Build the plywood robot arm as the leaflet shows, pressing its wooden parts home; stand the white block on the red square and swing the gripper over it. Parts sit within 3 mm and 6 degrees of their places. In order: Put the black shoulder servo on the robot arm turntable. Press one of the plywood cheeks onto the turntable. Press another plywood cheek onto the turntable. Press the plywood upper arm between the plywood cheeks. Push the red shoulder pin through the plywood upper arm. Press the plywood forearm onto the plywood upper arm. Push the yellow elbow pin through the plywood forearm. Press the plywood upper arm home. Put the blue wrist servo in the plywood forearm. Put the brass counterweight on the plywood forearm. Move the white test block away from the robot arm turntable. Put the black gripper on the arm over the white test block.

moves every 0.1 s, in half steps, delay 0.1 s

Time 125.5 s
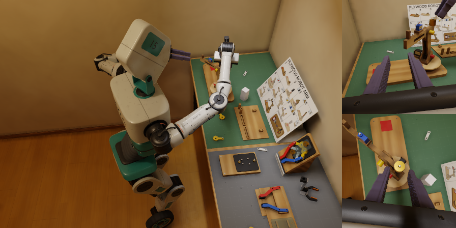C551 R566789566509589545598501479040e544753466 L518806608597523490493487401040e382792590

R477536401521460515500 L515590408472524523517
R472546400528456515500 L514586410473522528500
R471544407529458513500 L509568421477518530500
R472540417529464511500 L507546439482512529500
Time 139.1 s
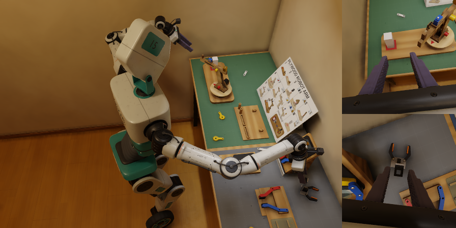C551 R644825407534593484459500409040e550773395 L519791619567574506509500400050e403764608

R507518497500500500460
R504508498
hold
R500500500
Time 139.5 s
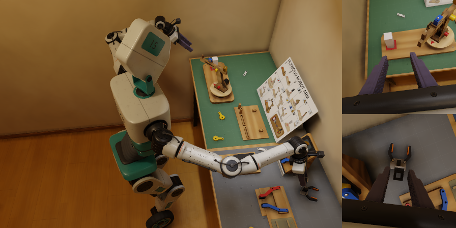C551 R646829406534593484459500409031e551774397 L519791619567574506509500400050e403764608

hold
hold
R500498500
R500490500
R500476500
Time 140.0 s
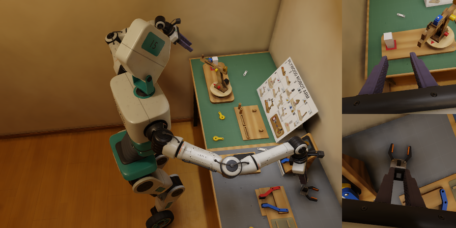C551 R645829406534593484459500409020e551774396 L519791619567574506509500400050e403764608

R499458502
R493440503
R470424507497492501500
R442416514495482504500
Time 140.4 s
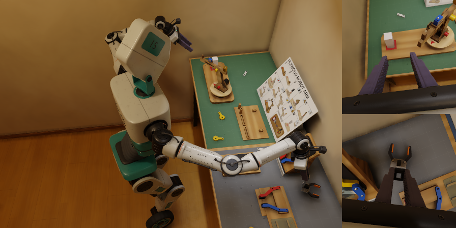C551 R644818407534593485460500408020e551771396 L519791619567574506509500400050e403764608

R423418518494478506500
R416422521494476506500
R414424522493474507500
R414424525493472507500
